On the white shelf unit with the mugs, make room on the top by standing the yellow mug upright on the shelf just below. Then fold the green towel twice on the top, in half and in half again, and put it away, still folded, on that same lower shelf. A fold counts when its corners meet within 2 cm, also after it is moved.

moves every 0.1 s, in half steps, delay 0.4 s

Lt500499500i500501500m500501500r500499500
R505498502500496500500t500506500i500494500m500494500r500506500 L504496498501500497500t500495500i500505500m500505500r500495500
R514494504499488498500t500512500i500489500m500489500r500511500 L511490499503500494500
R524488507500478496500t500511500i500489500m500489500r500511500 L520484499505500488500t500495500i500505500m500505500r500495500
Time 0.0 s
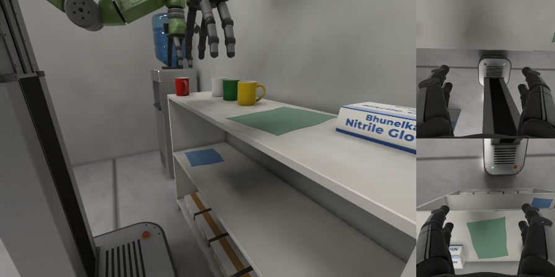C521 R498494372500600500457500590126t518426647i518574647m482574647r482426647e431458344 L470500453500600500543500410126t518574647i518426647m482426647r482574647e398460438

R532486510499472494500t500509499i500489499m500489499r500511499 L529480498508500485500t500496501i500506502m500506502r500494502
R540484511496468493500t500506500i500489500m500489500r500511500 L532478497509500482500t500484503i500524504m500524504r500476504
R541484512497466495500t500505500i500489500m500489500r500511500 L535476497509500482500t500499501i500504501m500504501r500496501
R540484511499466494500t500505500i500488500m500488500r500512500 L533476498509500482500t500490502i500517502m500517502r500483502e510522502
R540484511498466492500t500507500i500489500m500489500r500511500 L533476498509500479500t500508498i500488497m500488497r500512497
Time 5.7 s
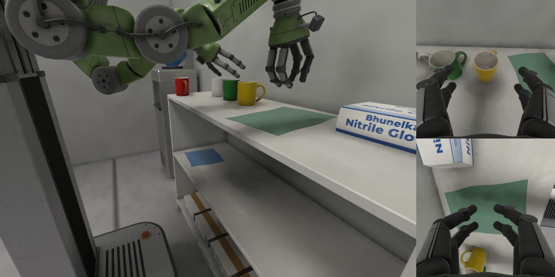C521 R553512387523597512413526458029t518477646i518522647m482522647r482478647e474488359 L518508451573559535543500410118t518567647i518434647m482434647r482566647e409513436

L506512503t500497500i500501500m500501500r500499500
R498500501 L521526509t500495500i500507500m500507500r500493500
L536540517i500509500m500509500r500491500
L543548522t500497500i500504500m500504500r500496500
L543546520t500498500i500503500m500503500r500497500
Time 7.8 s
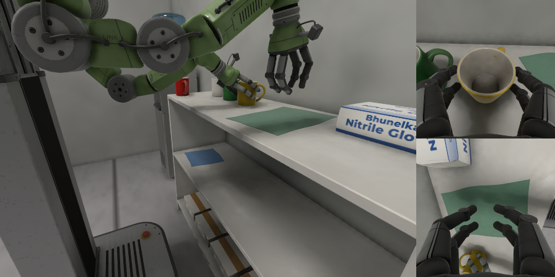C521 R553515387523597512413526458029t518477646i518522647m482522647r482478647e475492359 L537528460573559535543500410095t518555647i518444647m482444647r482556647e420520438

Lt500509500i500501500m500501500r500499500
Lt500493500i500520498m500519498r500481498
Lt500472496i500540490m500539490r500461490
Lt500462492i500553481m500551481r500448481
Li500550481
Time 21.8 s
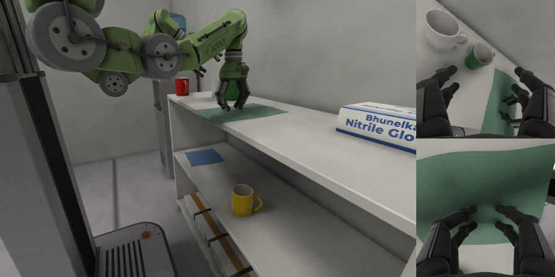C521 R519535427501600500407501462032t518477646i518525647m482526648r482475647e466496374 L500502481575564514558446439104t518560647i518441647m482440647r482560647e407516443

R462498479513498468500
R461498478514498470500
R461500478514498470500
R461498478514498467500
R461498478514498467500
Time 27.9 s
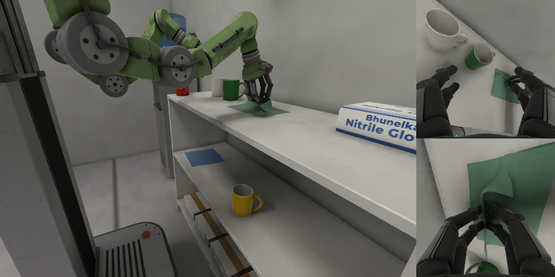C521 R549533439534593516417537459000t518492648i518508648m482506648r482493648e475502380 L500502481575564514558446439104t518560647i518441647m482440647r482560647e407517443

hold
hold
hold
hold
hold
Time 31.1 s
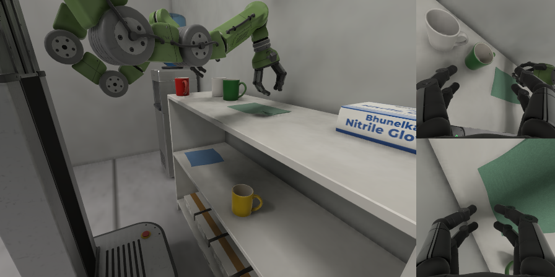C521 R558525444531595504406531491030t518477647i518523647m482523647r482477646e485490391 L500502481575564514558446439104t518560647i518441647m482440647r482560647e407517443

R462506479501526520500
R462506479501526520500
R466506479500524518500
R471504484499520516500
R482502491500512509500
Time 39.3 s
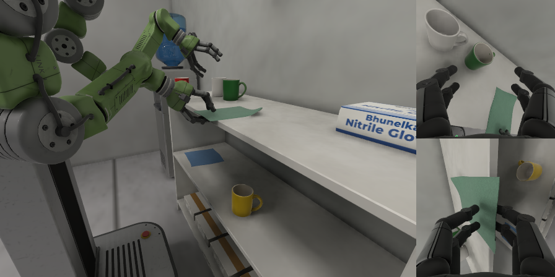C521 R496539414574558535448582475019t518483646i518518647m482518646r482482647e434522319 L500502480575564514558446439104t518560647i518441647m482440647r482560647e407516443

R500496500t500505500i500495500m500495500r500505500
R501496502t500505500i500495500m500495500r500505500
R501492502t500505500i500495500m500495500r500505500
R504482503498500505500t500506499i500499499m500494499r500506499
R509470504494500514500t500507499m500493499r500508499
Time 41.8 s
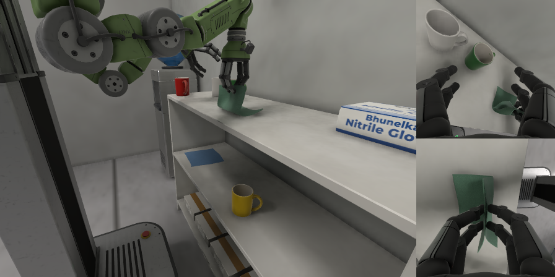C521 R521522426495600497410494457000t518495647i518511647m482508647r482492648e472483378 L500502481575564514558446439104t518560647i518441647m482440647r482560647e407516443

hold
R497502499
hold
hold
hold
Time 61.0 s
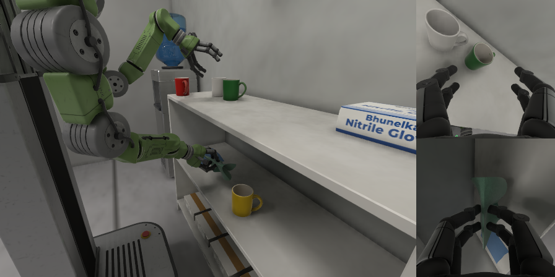C521 R505603447566554552457584466006t519487646i518509645m482508645r482486646e441534350 L500502481575564514558446439104t518560647i518441647m482440647r482560647e407517443

R488568490495504507500
R468562478493502513500
R457552471490500519500
R452540469488500520500
R449528468489500517500
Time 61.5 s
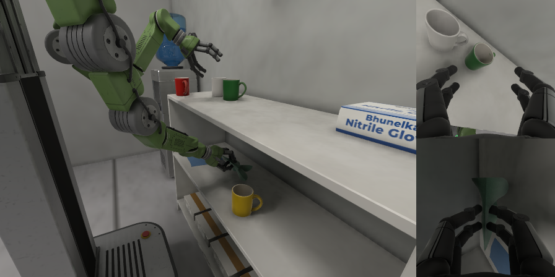C521 R523611456573553544455585472006t519487646i518509645m482508645r482485646e453529374 L500502481575564514558446439104t518560647i518441647m482440647r482560647e407516443

R451516472493500513500
R460512476496500509500
R473508483497500506500
R484502491
R494500497499500503500
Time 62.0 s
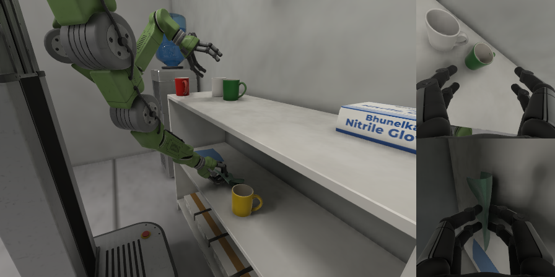C521 R510625448564567537442574465006t519487646i518509645m482509645r482486646e449530371 L500502481575564514558446439104t518560647i518441647m482440647r482560647e407516443

hold
hold
hold
hold
Rt500506498i500493497m500494497r500508497
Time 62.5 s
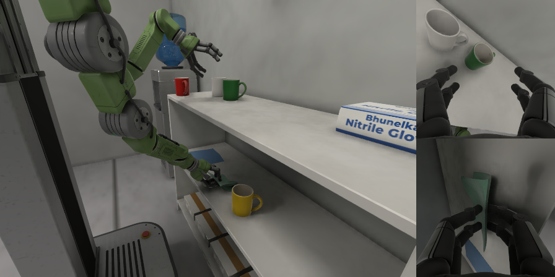C521 R505627445561571536439571464006t519487646i518509645m482509645r482486646e448531368 L500502481575564514558446439104t518560647i518441647m482440647r482560647e407516443

R499496498t500492500i500508501m500509501r500495500
Rt500478501i500525502m500525502r500480501
Rt500474501i500530502m500530502r500475501
Rt500480500i500524500r500478500
Rr500488500
Ri500508500m500508500
Ri500508500m500508500r500499500
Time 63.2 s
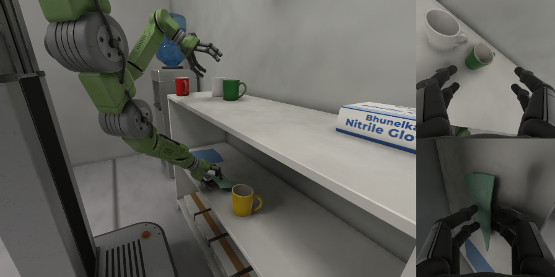C521 R505626445561571536439570464032t519474647i518522647m482522647r482476647e448531368 L500502481575564514558446439104t518560647i518441647m482440647r482560647e407516443

Ri500508501m500509500
R500504496i500509501m500510500
Ri500510501m500510500
R497502495m500511500
Ri500511500m500511500
Rm500511500
R494502492i500511500
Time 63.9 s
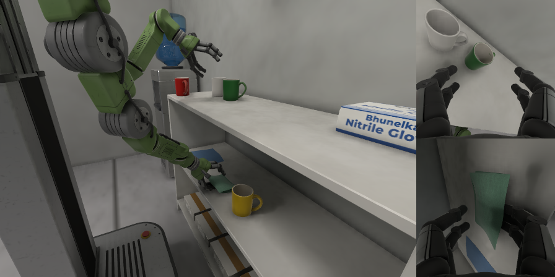C521 R505626446561571536439570464060t519460646i518536646m482536646r482460647e448531368 L500502481575564514558446439104t518560647i518441647m482440647r482560647e407516443

R485502485m500511500
R474502480
R464502474
R460500471
R460496471m500507501
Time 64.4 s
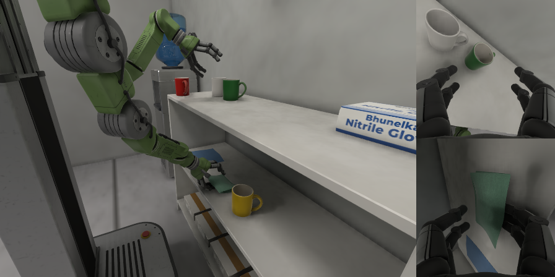C521 R504625445561571536439570464064t519460646i518540646m482540646r482460647e447531366 L500502481575564514558446439104t518560647i518441647m482440647r482560647e407516443

R457484471
R451466467i500503500m500503501
R447448469i500496500m500496500
R448440471i500493500m500493500
R456444473
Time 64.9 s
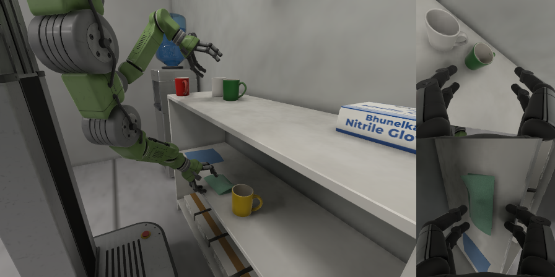C521 R495624440561571536439570464070t519460646i518546647m482546647r482460647e443533359 L500502481575564514558446439104t518560647i518441647m482440647r482560647e407516443

R466456479i500496500m500496500
R477470487i500498500
Rm500498500
hold
hold
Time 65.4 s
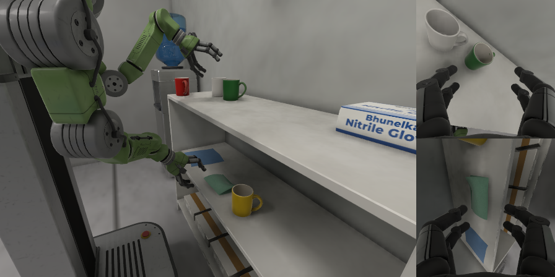C521 R482610432561571536439570464066t519460646i518542647m482542647r482460647e440532341 L500502480575564514558446439104t518560647i518441647m482440647r482560647e407516443

R518502504501500497500
R540504511
R561508517503502496500
R577510522503504496500
R585510523503504496500
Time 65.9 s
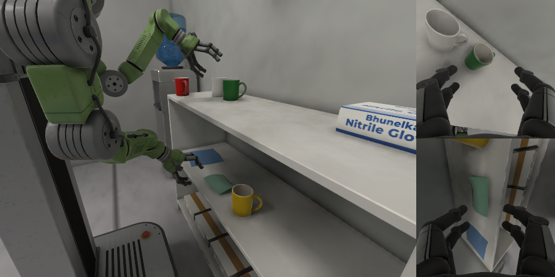C521 R481608431561571536439571464065t519460646i518541647m482540647r482460647e440531338 L500502481575564514558446439104t518560647i518441647m482440647r482560647e407516443

R586510522502504495500
R585510523503502494500
R586508525503502494500
R585512523502504495500
R579514521503504496500
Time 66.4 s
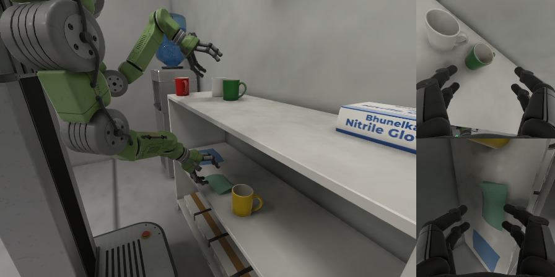C521 R500611436564568535440573466065t519460646i518541647m482540647r482460647e440532347 L500502481575564514558446439104t518560647i518441647m482440647r482560647e407516443

R553526515
R526536507
R511542503
R503540501
R488526495
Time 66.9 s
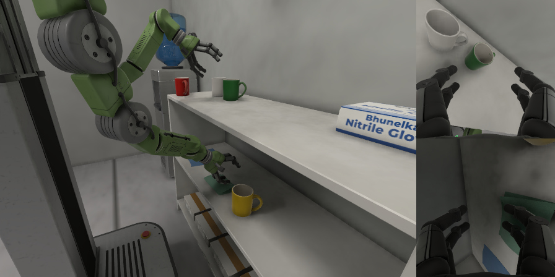C521 R524616443568565535443576470065t519460646i518541647m482540647r482460647e450531365 L500502481575564514558446439104t518560647i518441647m482440647r482560647e407516443

R476508488
R476488485m500505500
R479468486m500508500
R474454489i500502500m500508500
R462452488m500503500
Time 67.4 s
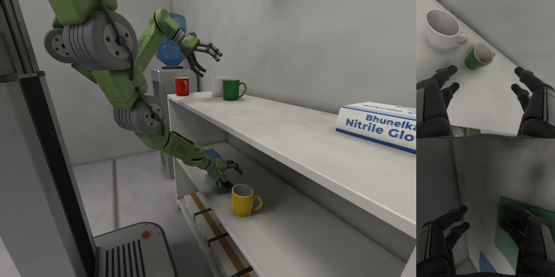C521 R524623443568565536443576470062t519460646i518538646m482534647r482460647e454529372 L500502481575564514558446439104t518560647i518441647m482440647r482560647e407516443

R439464483498498501500m500499500
R415476477497496504500
R405482474498496505500
R405482474498496505500
R405484475497496506500
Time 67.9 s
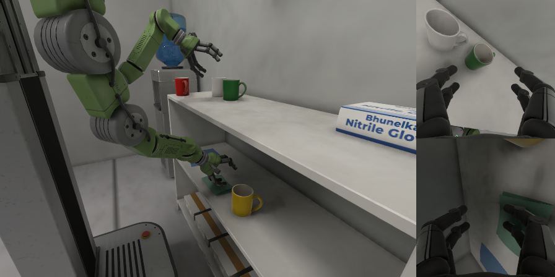C521 R514613439567566535442576469064t519460646i518540646m482542647r482460647e445533357 L500502481575564514558446439104t518560647i518441647m482440647r482560647e407516443

R408484476497496506500
R423486479497496504500
R444490484
R468494492499498503500
hold
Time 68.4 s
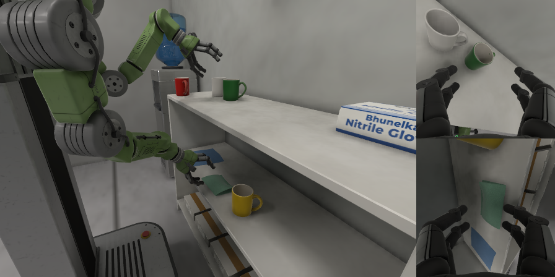C521 R490609433563569535440572465064t519460646i518540646m482540647r482460647e440532344 L500502480575564514558446439104t518560647i518441647m482440647r482560647e407516443

hold
hold
R515500503502502499500t500494500i500506500m500506500r500494500
R534502509t500489500i500511500m500511500r500489500
R553504515501502497500t500485500i500515500m500515500r500485500
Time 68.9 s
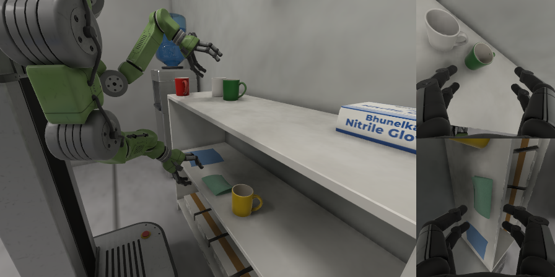C521 R480608431561571536439571463064t519460646i518540646m482540647r482460647e440531338 L500502480575564514558446439104t518560647i518441647m482440647r482560647e407516443

R567506516501504497500
R573506518503504496500
R573506518502504495500
R573506518501504497500
R573504518501504497500
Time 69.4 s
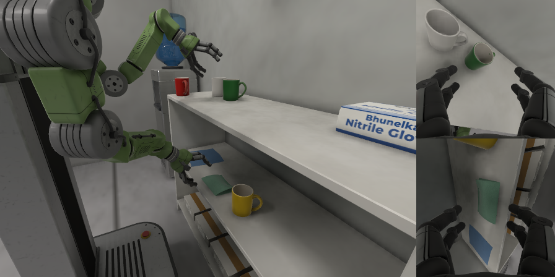C521 R492609434562570535439572466092t519446647i518554647m482553647r482447647e440532343 L500502480575564514558446439104t518560647i518441647m482440647r482560647e407516443

R573504518503504496500
R573506518503506496500
R570508517503506496500
R563512516501504497500
R540522511
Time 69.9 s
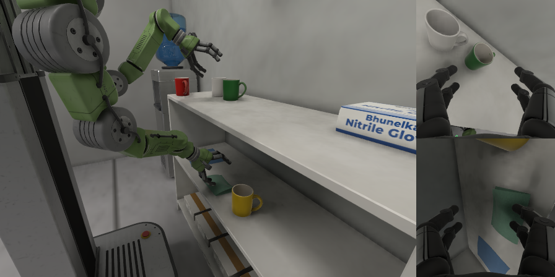C521 R510610438565568534440574468096t519444646i518556647m482555647r482445647e442532353 L500502481575564514558446439104t518560647i518441647m482440647r482560647e407516443

R515532503
R502536499
R499532498
R491516496
R482498491
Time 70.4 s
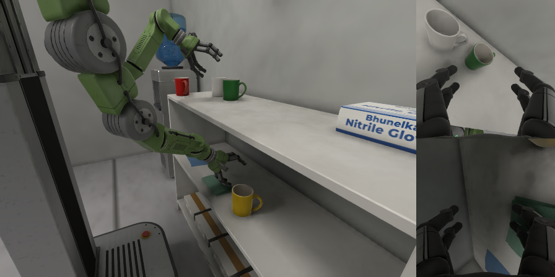C521 R526616442568566533441575471096t519444646i518556647m482555647r482445647e452531367 L500502481575564514558446439104t518560647i518441647m482440647r482560647e407516443

R484480491m500504499
R487464493i500502500m500505499
R475458491i500501500
R454462486500498500500m500501500
R429472481498496501500m500499500
